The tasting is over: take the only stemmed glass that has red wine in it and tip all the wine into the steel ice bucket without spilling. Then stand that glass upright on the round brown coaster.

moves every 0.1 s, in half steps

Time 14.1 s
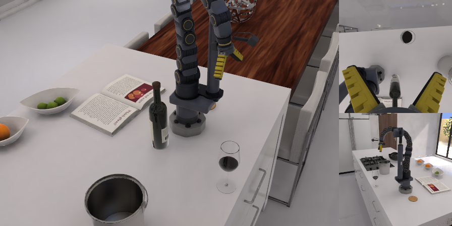C539 R548656495519597488438502421088e518602544

hold
R492508495504500500500
R479524489510500501500
R463540479517500501500
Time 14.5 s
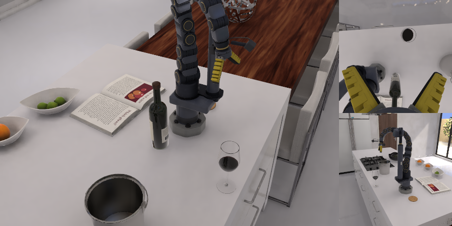C539 R546658494519598491438505422088e516603541

R446556470523500499500
R433568464526498496500
R421574460526496493500
R413576460524496490500
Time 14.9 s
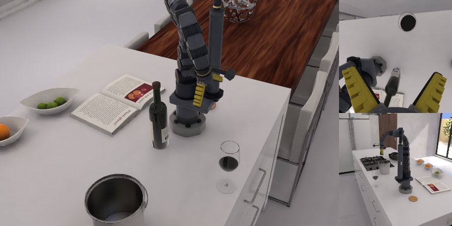C539 R529674485523596513441524423088e507611525

R410576462520496487500
R408578466516496485500
R409578472513496483500
R409580479507494481500
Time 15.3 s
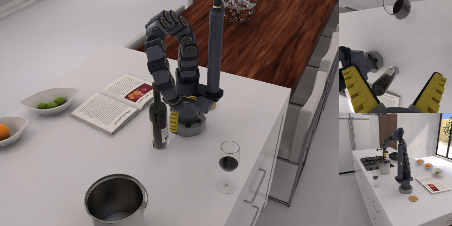C539 R512689479534591524447539425088e491624510

R409584484503494479500
R414586491502494477500
R417590496499494477500
R422594504495492477500
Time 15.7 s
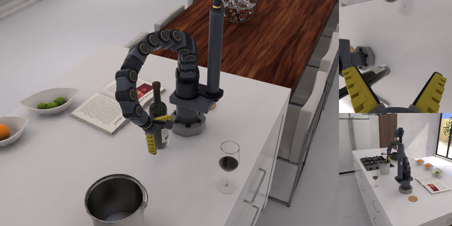C539 R491710477550582527460550423088e477642503

R427596508492490476474
R438602513490488473500e452590473
R450608518486488471500e449594475
R469610522481486467500e455602481
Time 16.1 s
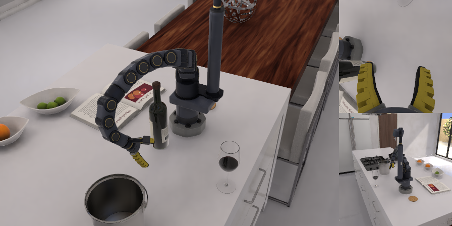C539 R479730479563573526475551417064e465662497

R488608522475486464500e458606486
R512598516471488462500e462600488
R537584510470488460500e475594490
R559562503469490458500
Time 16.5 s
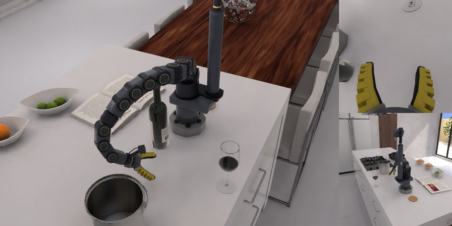C539 R483753483582553519499534406063e458685494

R577542494471494457500
R590524486472498459500
R602508478472502459500
R602492474475504461500
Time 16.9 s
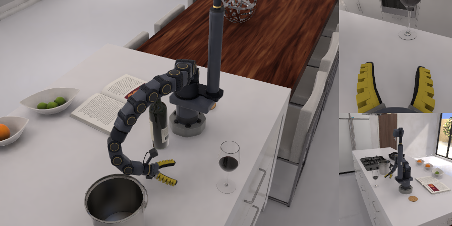C539 R504757479596528510507512401063e462699491

R592482473481504467500
R578478477486504474500
R562478482491506478500
R541482486493504485500
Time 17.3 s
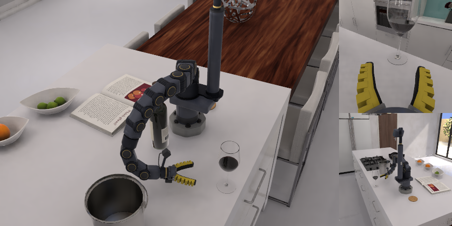C539 R519753474599510505505502400063e469703487

R525488491496502490500
R514494496
hold
R503500501
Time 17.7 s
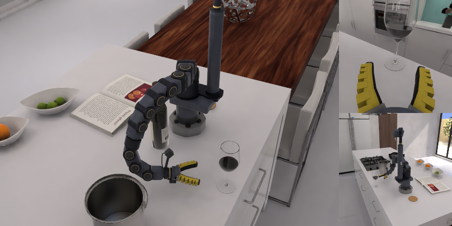C539 R522752474600507504504500400063e471703486

hold
hold
R512502500
R529508501
R549512500
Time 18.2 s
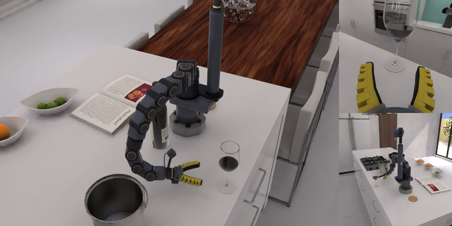C539 R525752474600507504504500400063e473704485

R566512499
R568512500
R562510501500502500500
R548506501
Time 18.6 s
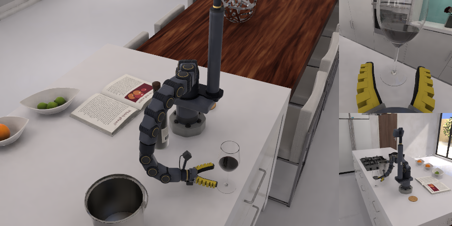C539 R539755474600507504504501400063e482706482

R531504500
R514502500
R504500500
hold
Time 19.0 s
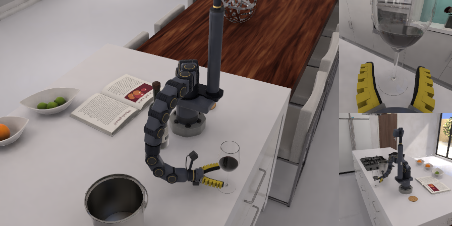C539 R543755474600507504504501400063e485706481

hold
R503500501500500500482
R515502502
R529502501500500500467
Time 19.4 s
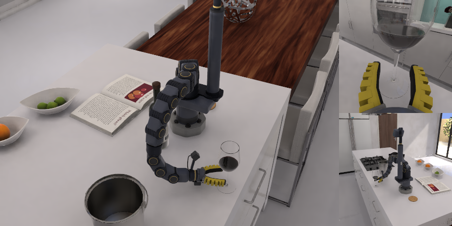C539 R545756474600507504504501400042e486706481

R529500501
R523500502
R514500500
hold
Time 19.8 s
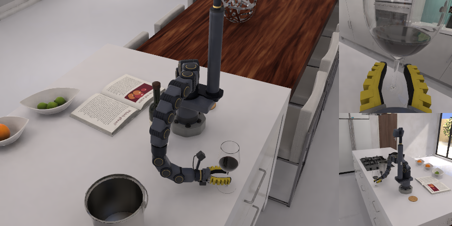C539 R550756474600507504504501400031e490706480

hold
R498500501500500500483
hold
R500500500
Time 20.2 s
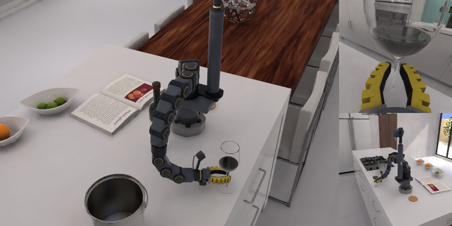C539 R550756474600507504504501400017e490706480

hold
R500500500500500500484
hold
hold
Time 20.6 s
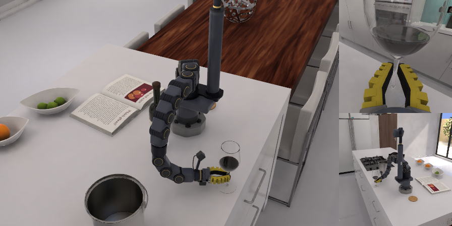C539 R549756474600507504503501400004e490706480

hold
hold
R503494501
R503486501
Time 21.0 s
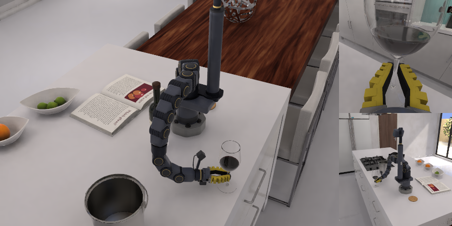C539 R550755474600507504504501400003e490706480

R500474500
R499464498
R499460498
R499464498
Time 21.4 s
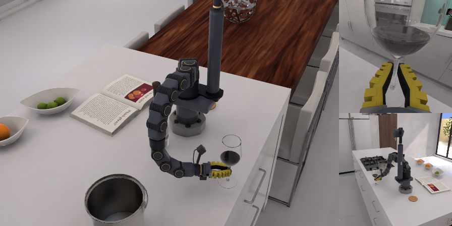C539 R550749474600507504504500400003e488699481

R500478500
hold
hold
hold
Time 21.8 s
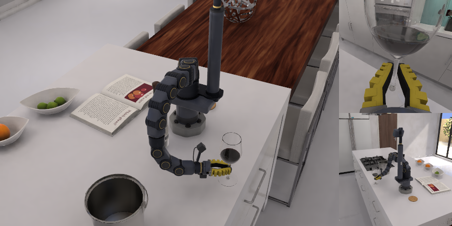C539 R550746474600507504504500400003e487697481

R493486497499504498500
R484474493499508498500
R472470489500516500500
R461472487500522500500
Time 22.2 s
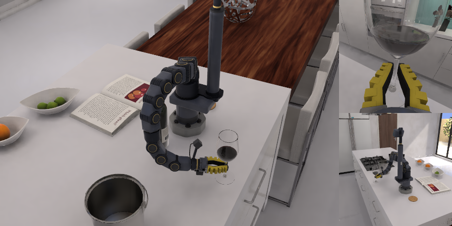C539 R545741472600507495495500400003e483694485

R447476486500526500500
R434476485500530500500
R419470480500534500500
R410466477500536500500
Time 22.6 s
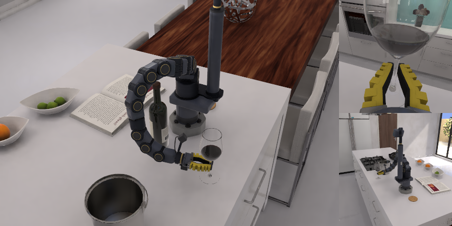C539 R530735468595507471471500404003e468689497

R406462472502534499500
R407460469500532500500
R408458463500534500500
R413462463501534497500
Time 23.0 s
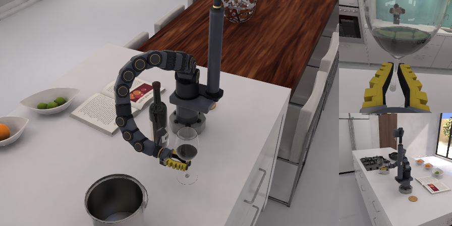C539 R512727462587507451451500413003e457683510

R424468465507530493500
R439472470516526488500
R452476476522522482500
R459480483522520479500
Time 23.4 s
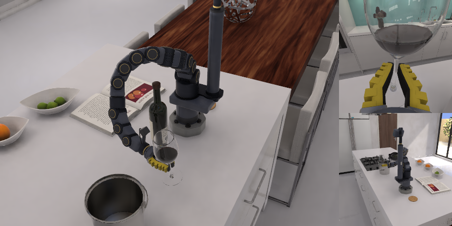C539 R497721455575506434434517427003e453679516

R464482487522516479500
R466482488519514481500
R470482490515514483500
R471482492512514485500
